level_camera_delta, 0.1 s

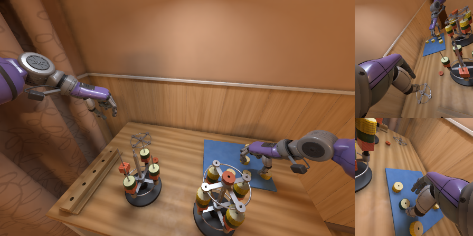R 296 448 314, 0 100 0, -60 0 80, 49, tips 15 14 124, 23 79 125, 6 79 125, -10 40 66. L -261 272 410, 10 99 13, -92 14 -36, 10, tips 15 -29 124, 15 -65 125, 7 -43 74, -10 -40 66. Base. Camera 534, 0 57 82, 100 0 0

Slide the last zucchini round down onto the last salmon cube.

R499513499500500500499t500501500i500500500m500500500r500500500 L500501500500500500501t500501501i500500500m500500500r500500499 B500500500
